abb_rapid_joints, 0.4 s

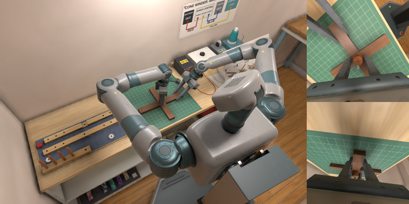R joints 94 45 -125 105 -53 30 -64, 558 -125 20, -3 64 -76, -100 -5 0, 39. L joints 85 15 -99 100 83 -81 -29, 553 -12 36, 0 0 -100, -91 41 0, 50. Torso joints 732. Base. Camera -155 410 1101, 54 -27 -80, -42 -90 3
T_ROB_R: MoveAbsJ [93.8,44.8,-124.6,104.6,-53.0,30.1,-64.4], vmax, fine, tool0;
T_ROB_R: g_MoveTo 39.5;
T_ROB_L: MoveAbsJ [84.6,14.9,-98.5,99.6,83.0,-80.9,-28.9], vmax, fine, tool0;
T_ROB_L: g_MoveTo 50.3;
Set_torso [732.3];
Set_base [0.0,0.0,0.0];

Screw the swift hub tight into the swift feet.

T_ROB_R: MoveAbsJ [93.5,44.8,-124.6,104.4,-53.0,30.0,-64.6], vmax, fine, tool0;
T_ROB_R: g_MoveTo 32.9;
T_ROB_L: MoveAbsJ [82.3,15.2,-95.9,99.6,81.0,-83.3,26.5], vmax, fine, tool0;
Set_torso [734.3];
Set_base [0.0,-0.1,0.0];
